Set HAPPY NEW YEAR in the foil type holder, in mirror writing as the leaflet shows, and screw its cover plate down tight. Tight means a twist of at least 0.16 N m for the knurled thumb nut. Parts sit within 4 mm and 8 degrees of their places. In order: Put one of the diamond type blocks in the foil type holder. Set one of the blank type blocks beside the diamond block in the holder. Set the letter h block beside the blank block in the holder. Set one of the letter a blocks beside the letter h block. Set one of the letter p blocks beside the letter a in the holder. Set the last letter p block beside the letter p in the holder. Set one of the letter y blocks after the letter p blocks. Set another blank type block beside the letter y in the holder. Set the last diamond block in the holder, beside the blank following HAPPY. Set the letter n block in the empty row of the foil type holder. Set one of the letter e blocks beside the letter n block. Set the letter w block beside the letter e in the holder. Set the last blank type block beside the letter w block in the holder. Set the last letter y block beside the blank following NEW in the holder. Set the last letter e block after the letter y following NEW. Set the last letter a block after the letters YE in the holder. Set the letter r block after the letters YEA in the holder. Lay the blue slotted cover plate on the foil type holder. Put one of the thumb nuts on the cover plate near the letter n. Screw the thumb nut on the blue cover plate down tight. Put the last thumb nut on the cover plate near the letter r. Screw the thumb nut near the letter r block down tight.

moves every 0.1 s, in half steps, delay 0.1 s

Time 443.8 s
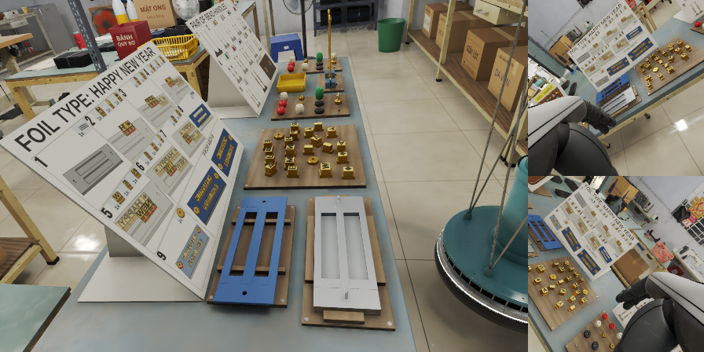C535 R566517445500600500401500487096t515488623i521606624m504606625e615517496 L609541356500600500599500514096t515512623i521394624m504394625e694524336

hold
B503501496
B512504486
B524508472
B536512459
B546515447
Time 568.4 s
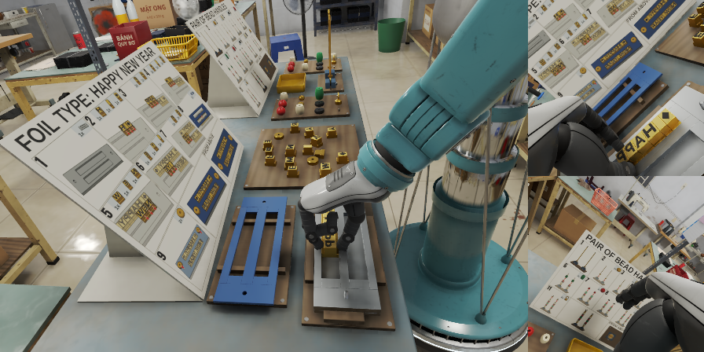C535 R521517487500600500407500537096t515488623i521606624m504606625e588517508 L516590331499600499599501487009t515470624i516437626m507456565e562478302

Lt500502500m500500502
hold
Lm499501507
hold
Lm500499504
Lm500500502
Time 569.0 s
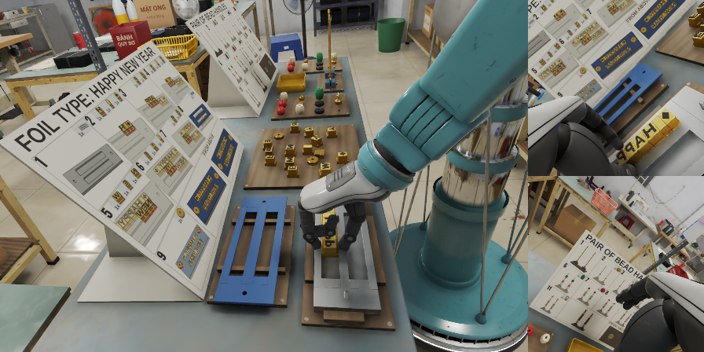C535 R521517487500600500407500537096t515488623i521606624m504606625e588517508 L516590331499600499599501487012t515472624i516434626m506457571e562478302

Lm500500502
Lm500500502
Lm500500502
L500498500
L499496502
L497490500
L497486500
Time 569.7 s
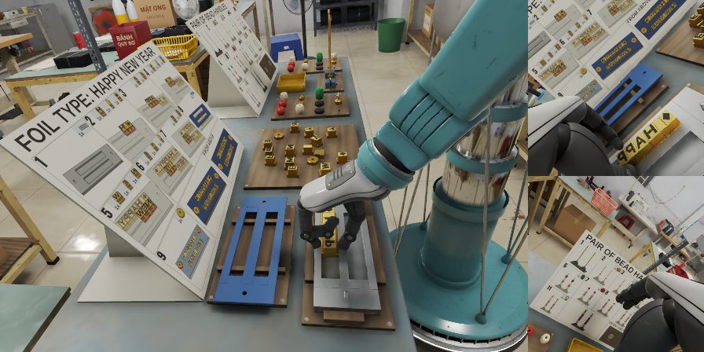C535 R521517487500600500407500537096t515488623i521606624m504606625e588517508 L515589332499600499599501487012t515472624i516434626m506457574e561477302

L500482500
L502480501
L502478501500502500500
L500480503500504500500
L501484508500510500500
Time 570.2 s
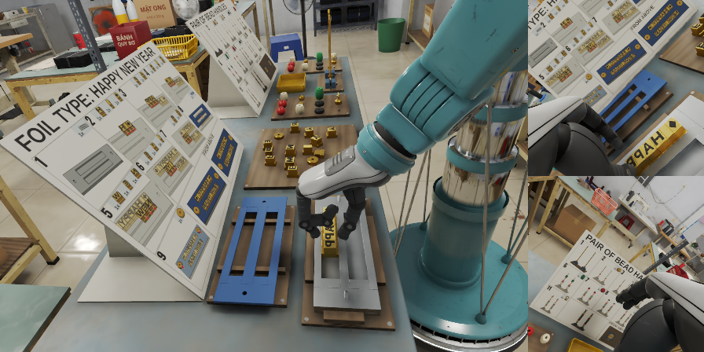C535 R521517487500600500407500537096t515488623i521606624m504606625e588517508 L516583332498600499599501486012t515472624i516434626m506457574e559471302

L501490518500516500500
L502496524500524500500t500501500i499498500
L500498530500530500500
L499500532500532500500i500499500
L499500534500532500500
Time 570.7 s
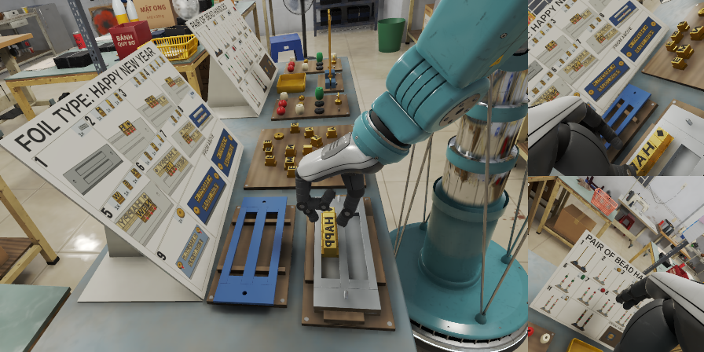C535 R521517487500600500407500537096t515488623i521606624m504606625e588517508 L516582338498600499593501464014t515473624i515433626m506457574e559471302

L499500534500532500500
L498500536501532498500
L498500536501534498500
L500502537500534500500
L501504536498532499500
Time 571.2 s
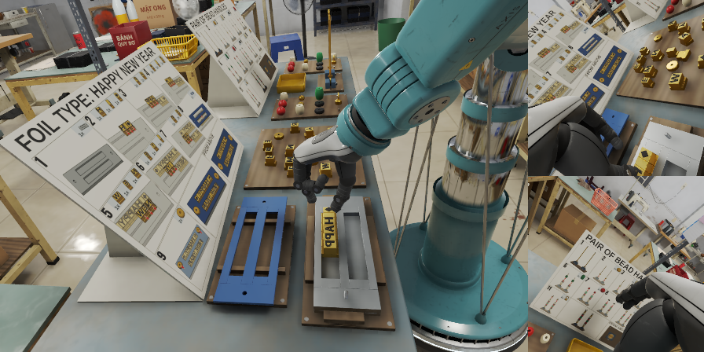C535 R521517487500600500407500537096t515488623i521606624m504606625e588517508 L515582347498600499580501440014t515473624i515433626m506457574e559473302

L499502534498532499500
L499500532501530498500
L498500529501526498500
L498500526500522500500
L498498526500522500500
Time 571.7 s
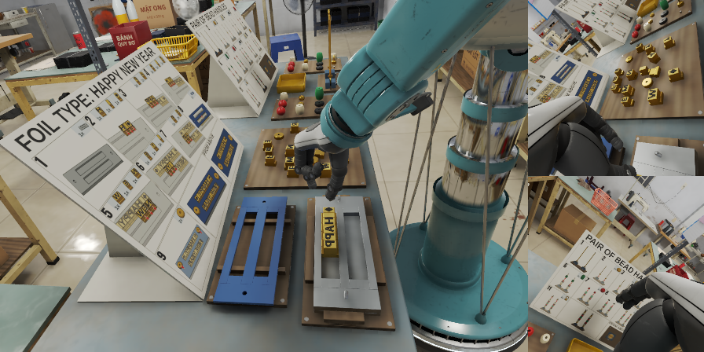C535 R521517487500600500407500537096t515488623i521606624m504606625e588517508 L515582356499600499560500420014t515473624i515433626m506457574e556476304

L501498526500524500500
L500498527500524500500
L501500528498526499500
L503498530498530499500
L503498530500532500500
